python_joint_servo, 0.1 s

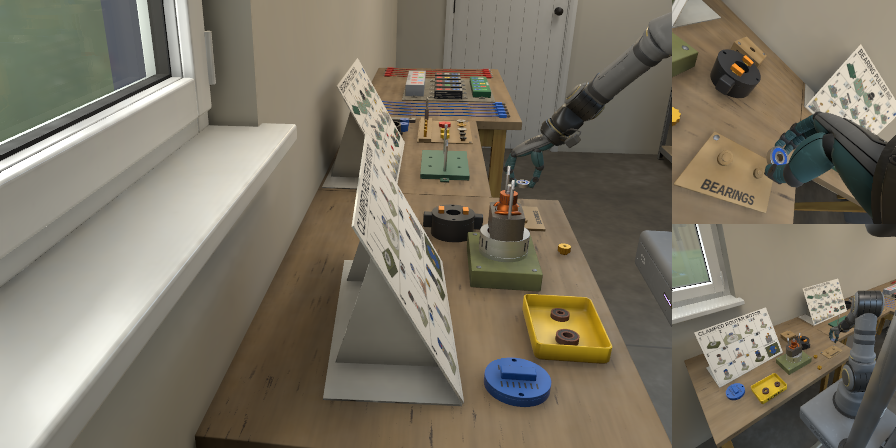R joints 31 12 -19 122 62 27 -86, 387 -263 84, 0 0 -100, 97 -25 0, 23, tips 13 20 104, 18 56 106, 4 56 105. Torso joints 573. Base. Camera 573 1120 575, 16 -90 -40, -99 -17 -1
arm.servo_j([0.539, 0.214, -0.323, 2.135, 1.080, 0.465, -1.498])
arm.gripper.move(0.023)
arm.move_thumb(0.013, 0.020, 0.104)
arm.move_index(0.018, 0.056, 0.106)
arm.move_middle(0.004, 0.056, 0.105)
torso.move(0.573)
base.move(0.000, 0.000, 0.000)

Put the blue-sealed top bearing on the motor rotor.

arm.servo_j([0.415, 0.030, -0.337, 2.167, 0.756, 0.493, -1.147])
arm.gripper.move(0.008)
arm.move_thumb(0.014, 0.035, 0.100)
arm.move_index(0.018, 0.045, 0.103)
arm.move_middle(0.004, 0.052, 0.103)
base.move(0.000, 0.000, -0.001)
